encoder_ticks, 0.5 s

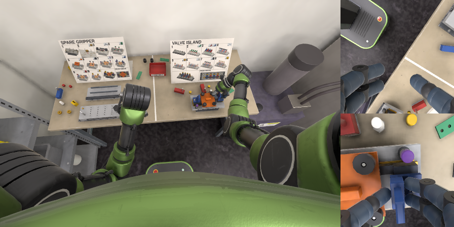R joints 22 23 62 33 -100 68, 560 -363 100, -1 -7 -100, 3 -100 7, 16, tips 0 -16 145, 12 17 146, -12 16 147. L joints -30 -4 141 -35 -109 -142, 382 114 349, -1 0 -100, 89 46 0, 32, tips 0 25 146, 12 -24 146, -12 -24 147. Torso joints 844. Base. Head -4 67. Camera 92 -5 965, 39 -3 -92, -7 -100 0
2301,2312,2752,2423,911,2819,16,0,-16,145,12,17,146,-12,16,147,1702,2006,3647,1647,805,430,32,0,25,146,12,-24,146,-12,-24,147,844,0,0,2048,2001,2807

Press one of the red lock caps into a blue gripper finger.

2299,2311,2753,2423,912,2821,24,0,-21,145,12,20,147,-12,20,147,1702,2006,3647,1647,805,430,32,0,25,146,12,-23,146,-12,-24,147,844,0,0,2048,2001,2807
